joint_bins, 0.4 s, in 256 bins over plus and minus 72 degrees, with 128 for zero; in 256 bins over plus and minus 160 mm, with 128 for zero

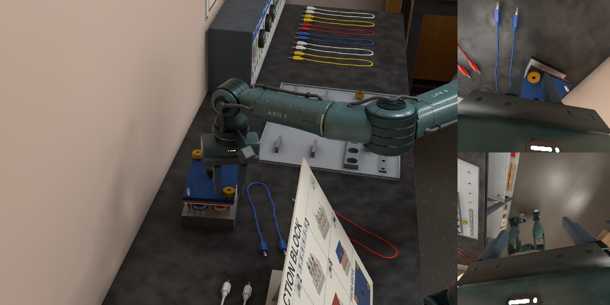R joints 107 40 -70 106 -67 115 -107, 382 -165 327, 0 0 -100, 0 -100 0, 110. L joints 87 110 -91 72 92 -86 129, 184 728 99, 0 1 -100, 23 97 1, 35. Torso joints 406. Base. Camera -882 1143 889, 79 -31 -52, -35 -94 2

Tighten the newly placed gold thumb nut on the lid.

128 128 128 128 128 128 128 255 133 128 126 128 126 126 116 44 128 128 128 128
